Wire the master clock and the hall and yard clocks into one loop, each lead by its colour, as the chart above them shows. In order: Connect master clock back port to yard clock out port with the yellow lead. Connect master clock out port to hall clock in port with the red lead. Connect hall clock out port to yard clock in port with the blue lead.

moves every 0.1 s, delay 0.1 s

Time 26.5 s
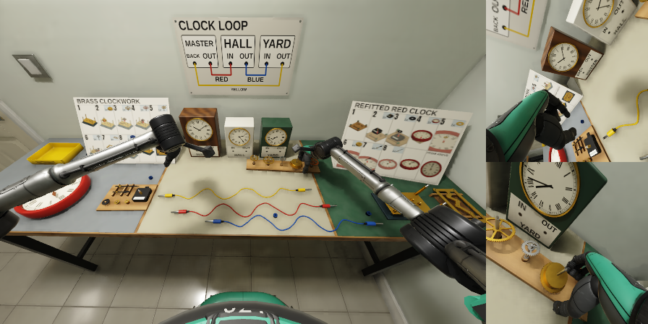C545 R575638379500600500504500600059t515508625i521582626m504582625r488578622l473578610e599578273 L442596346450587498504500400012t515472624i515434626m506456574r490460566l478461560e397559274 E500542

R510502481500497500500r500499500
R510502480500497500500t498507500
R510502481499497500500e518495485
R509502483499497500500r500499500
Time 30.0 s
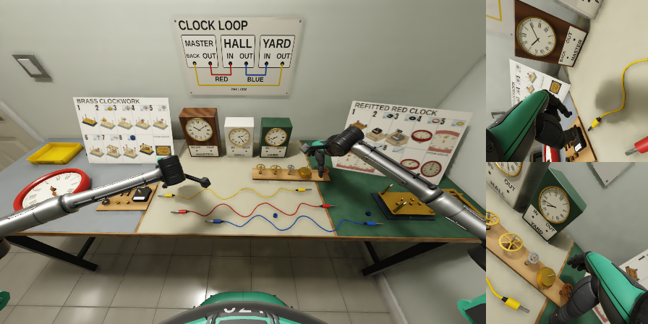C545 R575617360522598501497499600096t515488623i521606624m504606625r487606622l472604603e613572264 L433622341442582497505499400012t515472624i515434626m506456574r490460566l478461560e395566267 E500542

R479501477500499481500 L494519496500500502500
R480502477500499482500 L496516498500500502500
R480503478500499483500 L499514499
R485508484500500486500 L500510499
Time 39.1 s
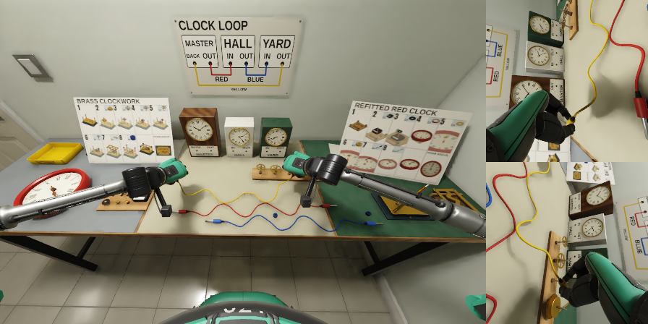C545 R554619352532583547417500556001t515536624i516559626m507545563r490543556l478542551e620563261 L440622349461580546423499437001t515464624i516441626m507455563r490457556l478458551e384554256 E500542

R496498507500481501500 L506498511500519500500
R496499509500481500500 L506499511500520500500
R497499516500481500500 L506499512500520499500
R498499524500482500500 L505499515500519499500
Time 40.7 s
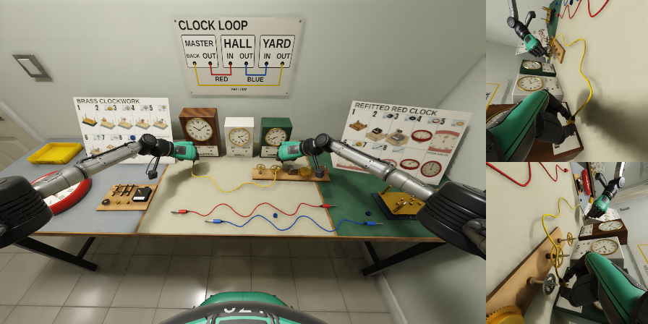C545 R549630381501583556400500502001t515536624i516559625m507545563r490543556l478542551e600567281 L448630383501580560400500501001t516464624i516441626m507455563r490457556l478458551e406562281 E500542

Lr500500501l501501501
Li501508498
hold
hold
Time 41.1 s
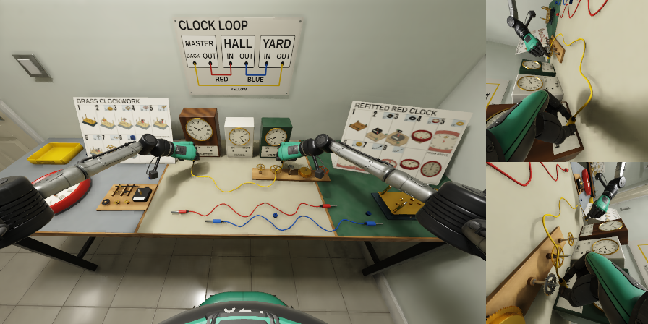C545 R550630381501583556400500502002t516536624i516559625m507545563r490543557l478541552e600567281 L448630383500580560400500501002t516464625i516441626m507455564r490457557l478459552e405562281 E500542

hold
R500498501498494500500 L500498501500501500500
R500496502497490500500 L501497502
R498496504498492500500 L501497504
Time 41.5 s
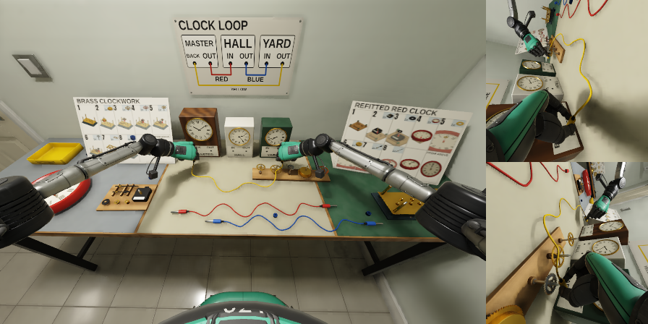C545 R550629382498584555400500496001t516536624i516559625m507545563r490543557l478541552e598567283 L448630383501580560400500502002t516464625i516440626m507455564r490457557l478459552e406562281 E500542

R499498505 L500499505
R499498505 L500499505
R501499505500500500500 L501500505
R500499503 L500500504
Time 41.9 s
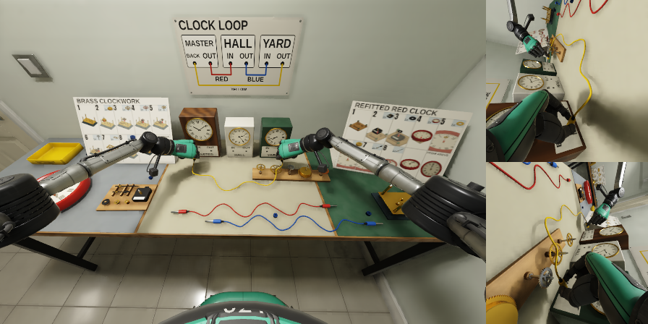C545 R549629384495584554400500492001t516536624i516559625m507545563r490543557l478541552e595566285 L448629385501580560400500502002t516464625i516440626m507455564r490457557l478459552e408562283 E500542

hold
L500499500
hold
hold
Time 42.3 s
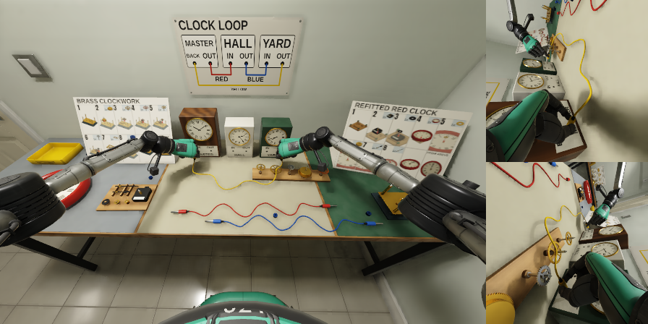C545 R549629384495584553400500492001t516536624i516559625m507545563r490543557l478541552e594566285 L448629386501580560400500502002t516464625i516440626m507455564r490457557l478459552e409562283 E500542

hold
R500500496
R500501492
R500501491
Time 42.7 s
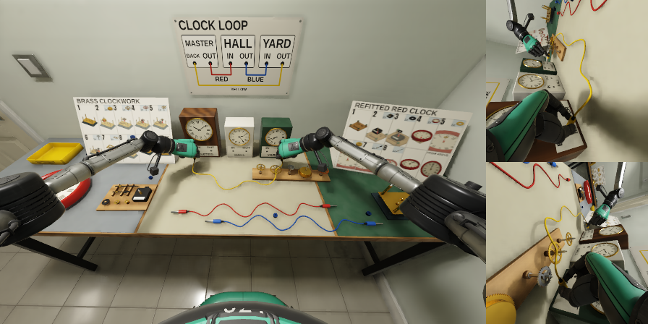C545 R549629383495584553400500492001t516536624i516559625m507545563r490543557l478541552e596567284 L448629386501580560400500502002t516464625i516440626m507455564r490457557l478459552e409562283 E500542

R500500493t499506498m500500501
hold
hold
R500499500
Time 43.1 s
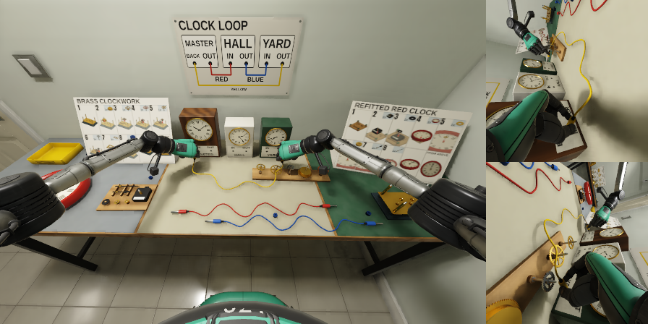C545 R549629381495584553400500492001t515536624i516559625m507545564r490543557l478541552e598567283 L448629386501580560400500502002t516464625i516440626m507455564r490457557l478459552e409562283 E500542

hold
Lt500493498i501510497m500501501
hold
hold
R502501502498501500500
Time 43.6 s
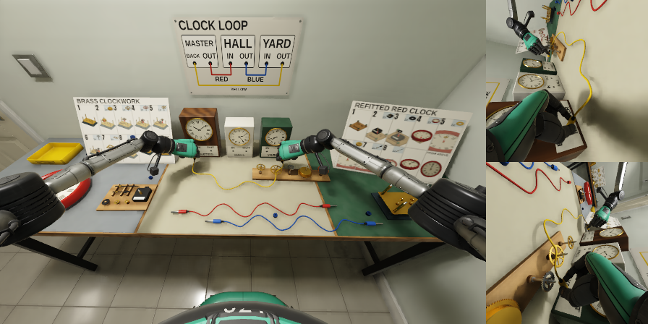C545 R549629381495584553400500492001t515536624i516559625m507545564r490543557l478541552e598567283 L448629386501580560400500502001t516464625i516441626m507456564r490457557l478459552e409562283 E500542

R503501504497502500500
R502501506
R500500508
R500500509
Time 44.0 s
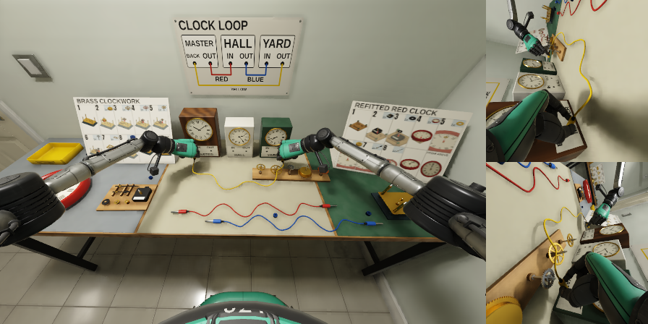C545 R550629383496586551400500493001t515536624i516559625m507545564r490543557l478541552e595566285 L448629386501580560400500502001t516465625i516441626m507456564r490457557l478459552e409562283 E500542

R500500509
R501500506
Rt500507498i501493498
Rt499509497i501491497
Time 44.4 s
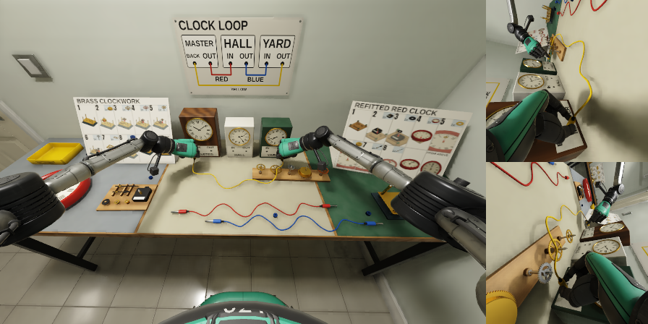C545 R550630385496586551400500493001t516536624i516559625m507545564r490543557l478541552e592566287 L448629386501580560400500502001t516465625i516441626m507456564r490457557l478459552e409562283 E500542

Rt500510497i502490497m500500499r500500499
Rt500512496i502488496
Rt500513496i502487496
Rt500514495i502485495l500501499
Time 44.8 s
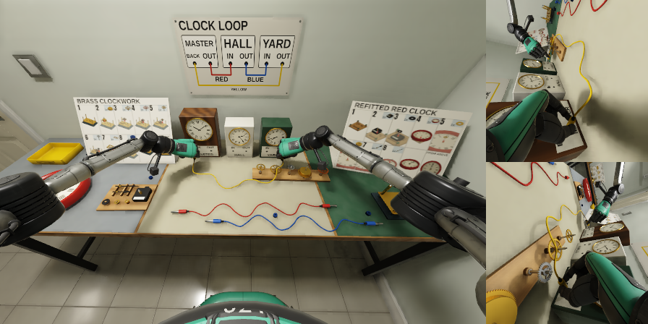C545 R550630386496586551400500493001t516536624i516559625m507545563r490543556l478541552e592566287 L448629386501580560400500502001t516465625i516441626m507456564r490457557l478459552e409562283 E500542

R500499499
R500499496
R500500495t500514495
R500500495t500509497i501490496
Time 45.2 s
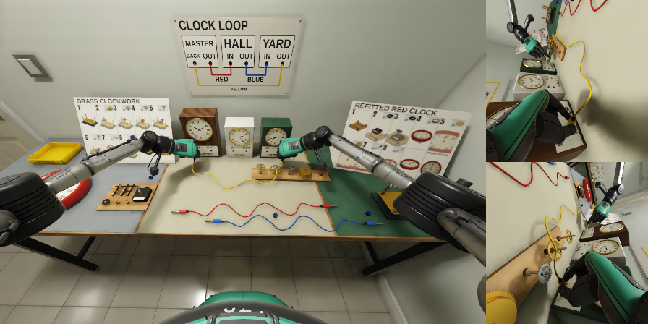C545 R550629384496586551400500493000t516537624i516559625m507545563r490543556l478542551e594566285 L448629386501580560400500502001t516465625i516441626m507456564r490457557l478459552e409562283 E500542

Rt500505499i501494498
Rl500499501 Lt499492498
Rm500500501r500500501
Rt500507498l501499501
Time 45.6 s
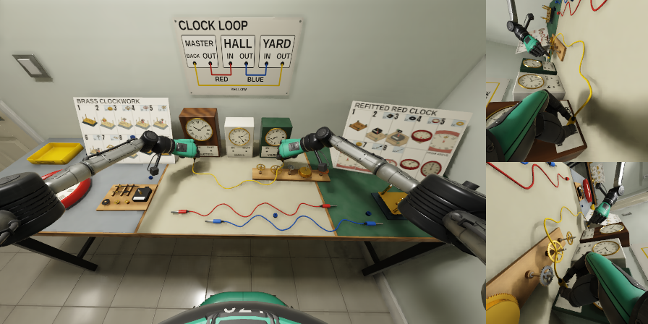C545 R550629384496586551400500493001t515535624i516559625m507545563r490543556l478542551e594567285 L448629386501580560400500502001t515465625i516441626m507456564r490457557l478459552e409562283 E500542

hold
hold
R499500501499500500500
R498500502498500500500
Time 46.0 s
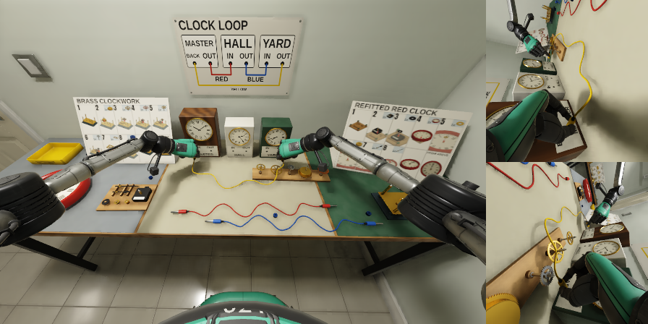C545 R550630384496586551400500493001t515536624i516559625m507545564r490543557l479541552e594567285 L448629386501580560400500502001t515465625i516441626m507456564r490457557l478459552e409562283 E500542

R498499503
R499499504499500500500
R500499506
R500499506
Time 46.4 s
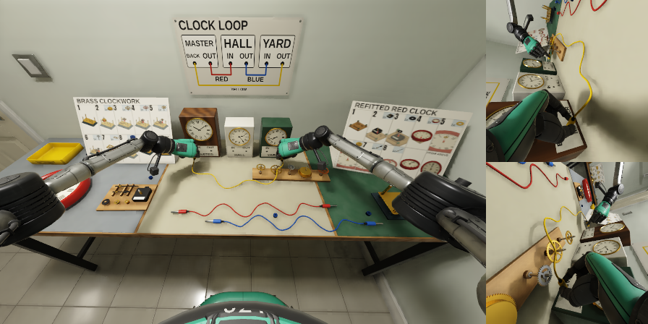C545 R550630385496587549400499493001t515536624i516559625m507545564r490543557l479541552e591566287 L448629386501580560400500502001t515465625i516441626m507456564r490457557l478459552e409562283 E500542

hold
Rt500508498i501492498
R501501502t500509497i501491497m500500499r500500499
Rt500511496i501489496l500501499
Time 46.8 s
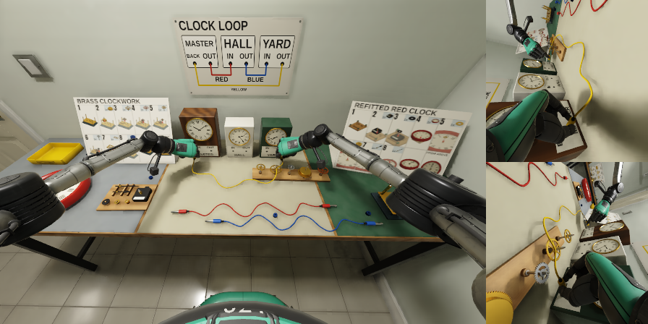C545 R550629386496587549400499493001t516536624i516559626m507545564r490543557l479541552e590566288 L448629386501580560400500502001t515465625i516441626m507456564r490457557l478459552e409562283 E500542

R500500502t500512496i502487496
Rt500514495i502486495
R500500501
R500500498
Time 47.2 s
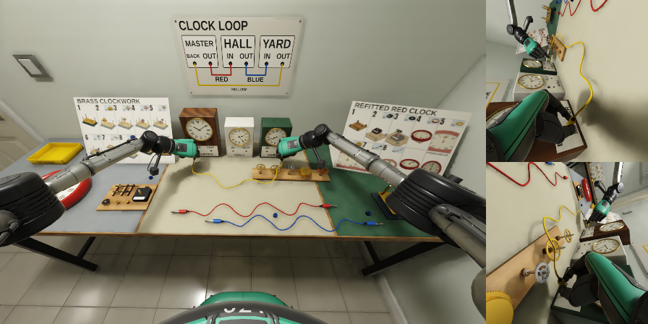C545 R550629386496587549400499493000t516537624i516558625m507545563r490543556l478542551e590566288 L448629386501580560400500502001t515465625i516441626m507456564r490457557l478459552e409562283 E500542

R501501496
R501501495t501512496i502488496 L500500500
R500500495t500507498i501493498r500501499
Rt500506498i501495498r500501500
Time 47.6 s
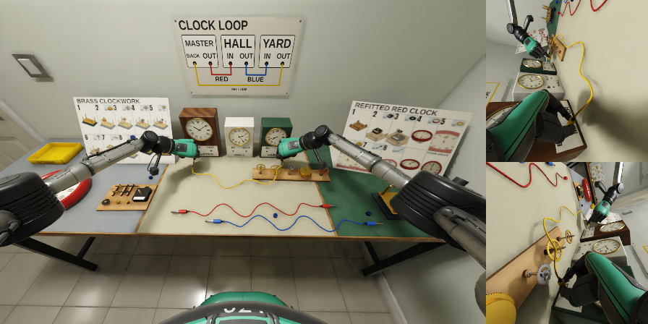C545 R550630384496587549400499493000t515536624i516558625m507545563r490543556l478542551e592566286 L448629386501580560400500502001t515465625i516441626m507456564r490457557l478459552e408562283 E500542

Rm500500501l500500501
Ri501494498r500499501
hold
hold
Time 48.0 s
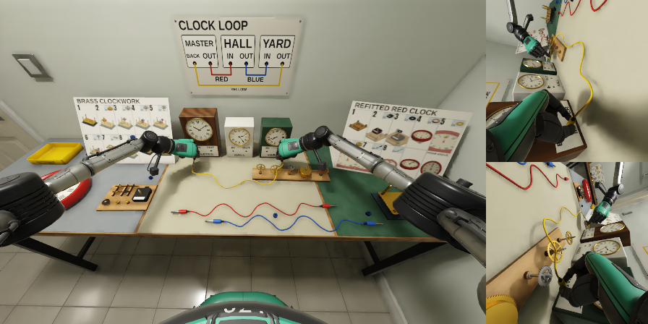C545 R550630384496587549400499493001t515536624i516559625m507545564r490543557l478542552e592566286 L448629386501580560400500502001t515465625i516441626m507456564r490457557l478459552e408562283 E500542

R502496499502501500500e508496497
R503493500504502500500 Lt501491497i501509497
R503494501
R501497503
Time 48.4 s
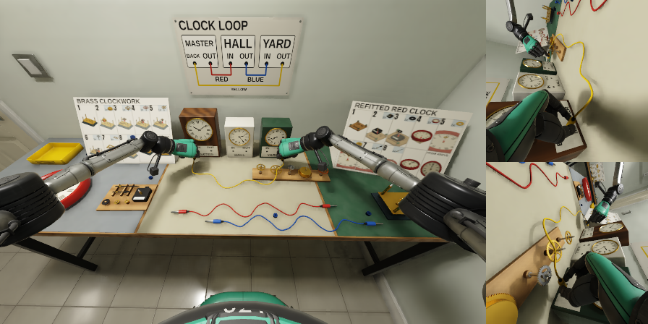C545 R551628384497585552400500495001t515536624i516559625m507545564r490542557l478542552e595565285 L448629386501580560400500502001t515465625i516441626m507456564r490457557l478459552e408562283 E500542

R500499506
R499499506
R500500503
R500500501
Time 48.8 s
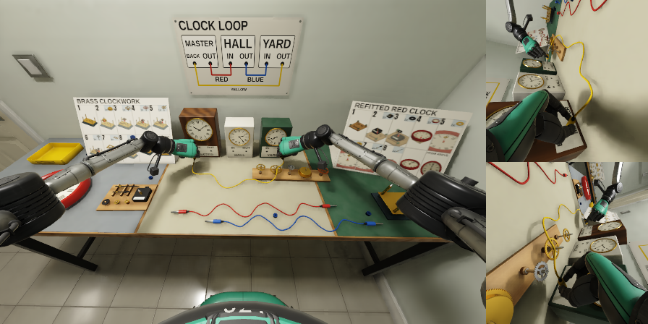C545 R551628386497585552400500495001t515536624i516559625m507545564r490542557l478542552e593565286 L448629386501580560400500502001t515465625i516441626m507456564r490457557l478459552e409562283 E500542

hold
hold
hold
hold
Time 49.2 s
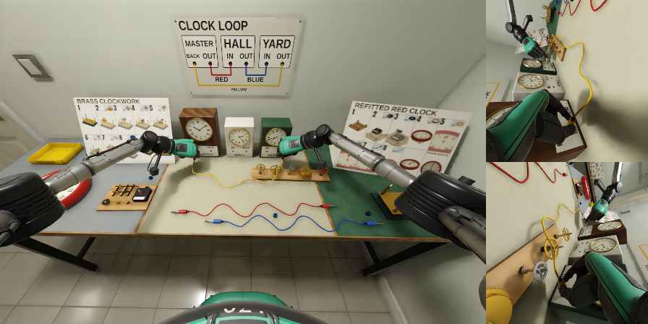C545 R550628386497585552400500495001t515536624i516559625m507545564r490542557l478542552e593565287 L448629386501580560400500502001t515465625i516441626m507456564r490457557l478459552e409562283 E500542

R499501499503501500500 L500501498499501500500
R499502499506502500500 L499501497
R499503499507503500500 L499501499499501500500
R499502500506503500500 L499500502
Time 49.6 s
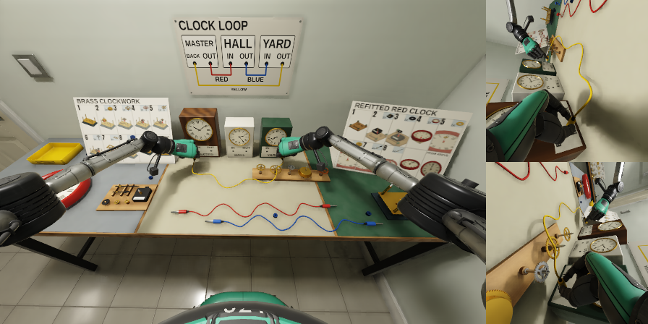C545 R550628386498582557400500497001t515537624i516559625m507545564r490542557l478542552e596567284 L448630385501580559400500503001t515465625i516441626m507456564r490457557l478459552e409563283 E500542

R498502499505502500500 L500500504
R499501500504502500500 L500499505
L500499504
hold
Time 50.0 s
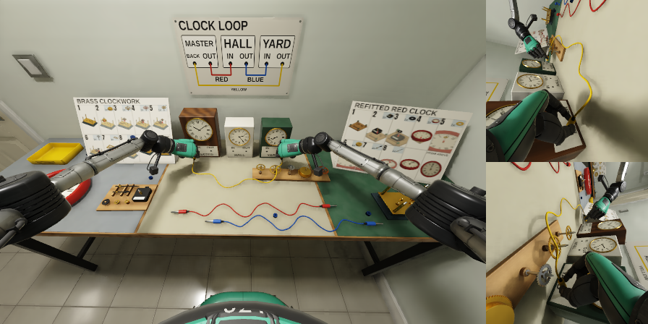C545 R550629387500578562400500501001t515536624i516559625m507545564r490542557l478542552e597568282 L448630387502581559400500503001t515465625i516441626m507456564r490457557l478459552e411563285 E500542

hold
hold
R500500502 L499499503
R500501504 L499499507
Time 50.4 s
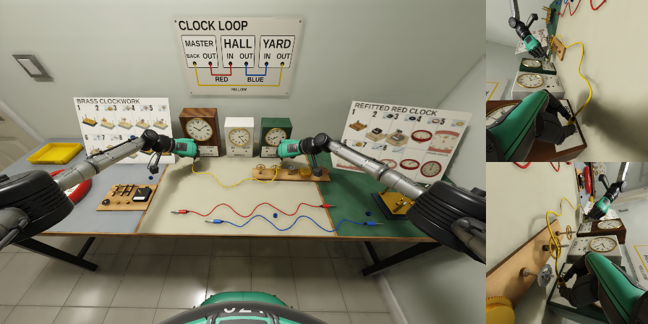C545 R550629387500578562400500501000t515537624i516559625m507545564r490542557l478542552e597568282 L448630387502581559400500503001t515465625i516441626m507456564r490457557l478459552e412563285 E500542

R500500507 L500499509
R501500507t501504499i501495498 L500500507t501494498i501506498
Rt500501500i500498500 L500499505t499498499i500502499
R500500503t499499500i500501500 Lt499500500i500499500
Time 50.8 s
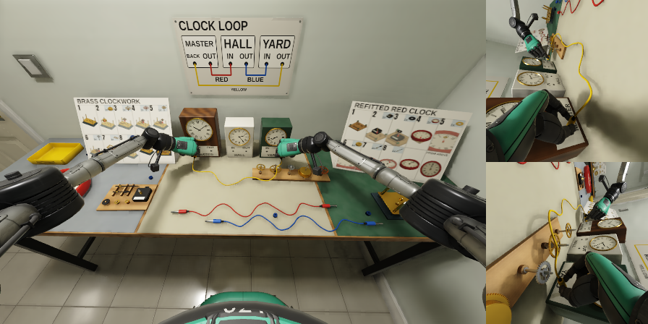C545 R550629389500578562400500500001t516536624i516559625m507545564r490542557l478542552e594568284 L448630390502581559400500503001t516465625i516441626m507456564r490457557l478459552e415563288 E500542

Rt499499500i500502500 Lt499501500i500499500
R500501501t499498500i500502500 Lt500502500i500498500
Rt499498500i499503500 Lt500503500i500497500
Rt500498500 Lt500504500i499495500m500500501r500501501l500500501
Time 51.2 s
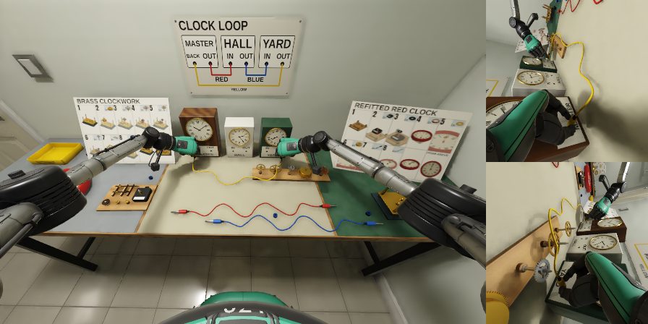C545 R550629389500578562400500500004t515534624i516561625m507545564r490542557l478542552e594568284 L448630390502581559400500503004t515466625i516439626m507456565r490457557l478459552e416563287 E500542

Rt500498500m500500502r500499501l500499501 Li500497500m500499504r500502504
Rt500498500m500498504r500498503l500500503 Li500499500m500500504r500500504l500502505
R500499499t500498500m500498505r500498506l500499503 Lr500500504
Rm500498505l501498505 Lm500502505r500500504l500500503
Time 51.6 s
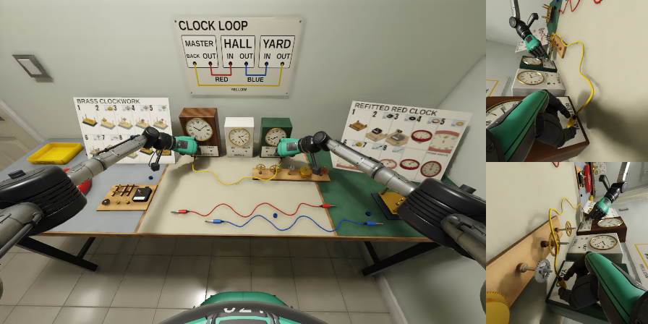C545 R550629389500578562400500501006t515532624i515564626m507543567r490541559l478541553e594568284 L448630390502581559400500503009t515470625i516436626m507456568r490458561l478460555e416563287 E500542

Rt500499500r500500504 Lr500501502l500500503
Rr500501503 Lr500500502l501500502
Rm499500502r500500502l501499502 Lm499500502r500500502
Rm499500502r500500502l500500502 Ll501500501
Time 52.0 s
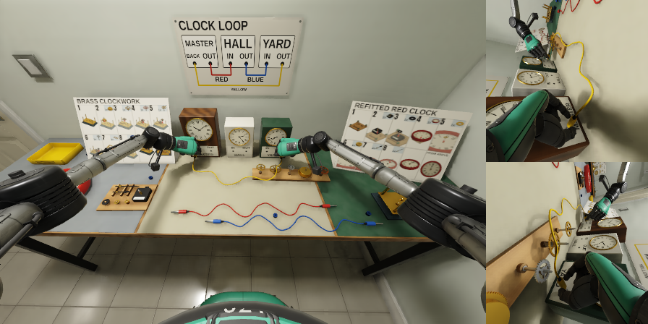C545 R550629389500578562400500501007t515531624i515564626m507542571r490541565l479539558e595568284 L448630390502581559400500503008t515470625i516436626m507458573r490458564l479461558e416563287 E500542

R500501496 L500500496i500501500m500499502r500501501
R501502490499500500500m500501502l500500501 L499502490m500499501r500501501l500500501
R501503486 L498503486
R501502486499500500500 L499503485
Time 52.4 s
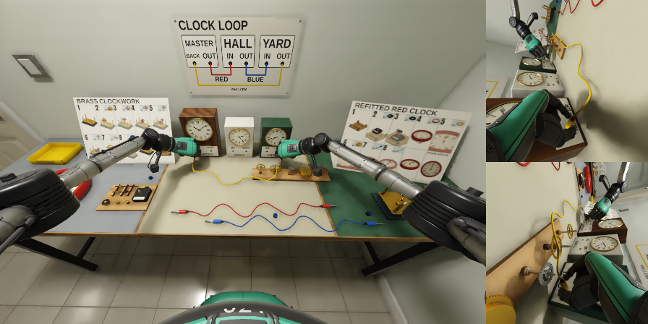C545 R550630386501579561400500501007t515531624i515564626m506542573r490540566l479539560e598568282 L447630387501581559400500503008t515470625i516437626m506457574r490459566l479461559e411563284 E500542

R500501489t500504500i501495500m500501501 L500502489t500494500i500507500
R500501494499500501500m500501501 L501502494
R499501498i500494500 L501501498i501507500
Rt500503500i500494500 Lt500495499i501508499
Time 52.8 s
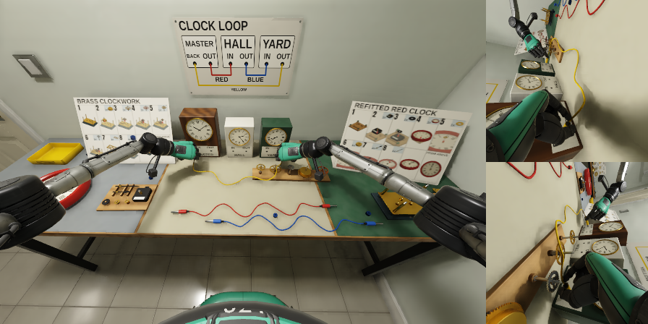C545 R550631383500580561400499501002t515535624i516559626m506543574r490540566l479539560e600569280 L447631384502581559400500503000t515465625i516443626m506457574r490460566l478461560e408564282 E500542

Rt500503500i500495500 Lt500495500i501507499
Rt500503501i501494500
Rt500504500 Lt500498499
Rt500504500i500499499 Lt501492497i502511496m500500499r500500499l500500499
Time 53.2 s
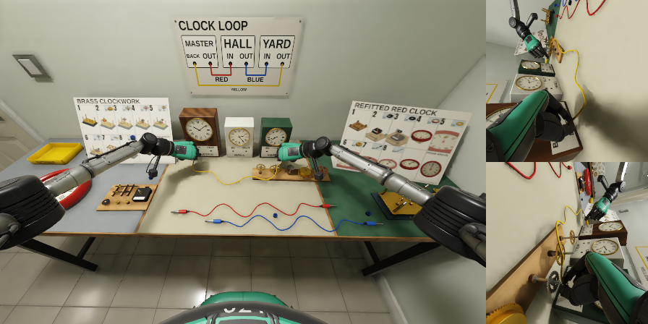C545 R550631383500580561400499501000t515537625i516555627m506544574r490540566l479539560e600569280 L448631384502581559400500503000t515462625i516445626m506457574r490460566l478461560e408564282 E500542

R500500503i501494498 L500500503t501487495i503516494m500500497r500500497l501500497
R500500508t500508497i501489496m500500499r500500499l500500499 L500501507t501485495i503517494
R500500512t501514495i503485494m500500497r500500497l501500497 L499500511m500500497r500500497
R501500515t501519493i503483493 L499500514t500484495i502518493m500500497r500500497l501500498
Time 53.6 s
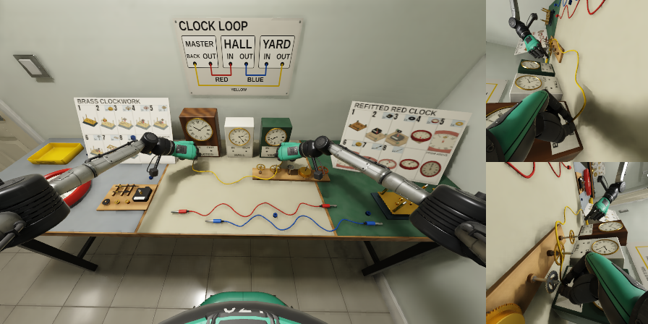C545 R549631385499580560400499500000t516536625i517551625m506544573r490540565l479539559e597569282 L448631386502581559400500503000t516462624i518448626m506456571r490460563l479461557e411564285 E500542

R501501516m500500497r500500497 L499501516m500500497l501500498
R502501518i501484493m500500497r500500497l501500497 L499500518m500500497r500500497l500500498
R502501519m500500497 L498500519m500500497r500500497l500500498
R503501518m500500497r500500497 L498499518
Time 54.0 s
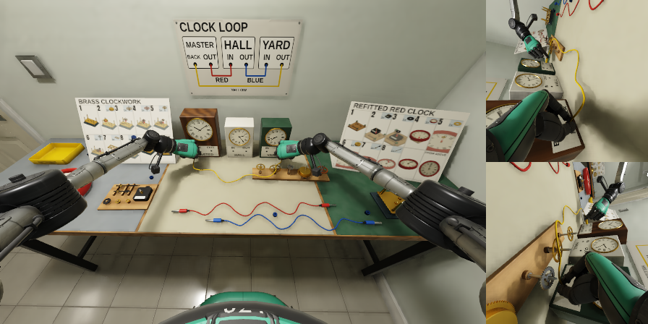C545 R549631389499580560400499500000t519536625i522550625m506544569r490540561l480539555e593569286 L448632390502581558400500504000t519461625i517449626m506456567r490460560l479461554e417564289 E500542

R503501514m500500497r500500497l500500498 L497497515m500500497r500499497l500499498
R503500510
Rm500500497r500501497l500501498
Lm500499498r500499499l500499499
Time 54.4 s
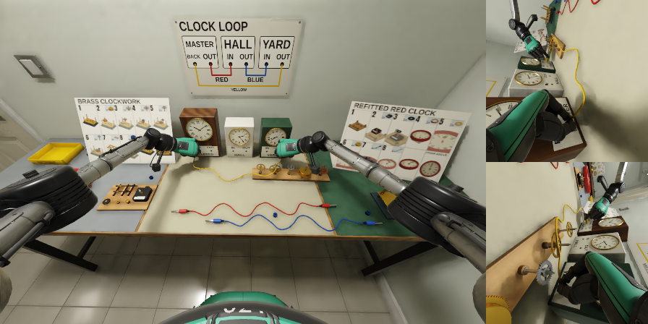C545 R549631390500580560400499500000t520537625i522549625m506544565r491541558l479540553e591569287 L448632391502581558400500504000t519461625i517449626m506456564r490459557l479460552e419564290 E500542

hold
Rm500501498r499501499l500501499
Lr499499499l500499499
R503499506 L497498506
R503499501 L498498502e491496498
R502499499r500502499l500501499 L498498499
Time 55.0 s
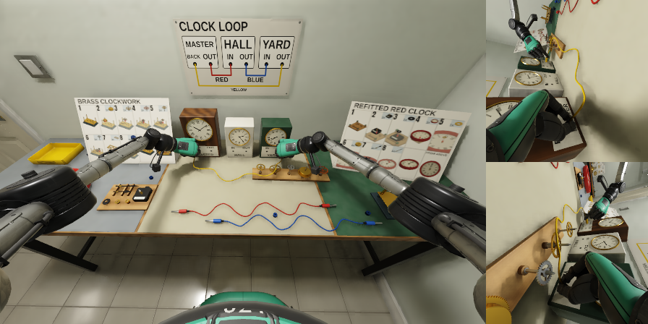C545 R549631389500580560400499501000t520537625i522549625m506545563r490542557l479541551e592569285 L448632391502581559400500504000t518461625i517449626m506455563r490458556l478458551e418564289 E500542

R502500497e508496498 L498498497
Rt497516495i497488495r500501500l500501500e505496499 Lt498488495i502514494m500500501r500500501l500501501
R502499500t497506497i496497498m500499505r500498503l500500503 L499498500t498497498i500502499m500501505r500500503l501502503
R502498501t497495499i496510500m500500506r500499505l501498507 Lt498508500i498488501m500499507r500502508l501502506
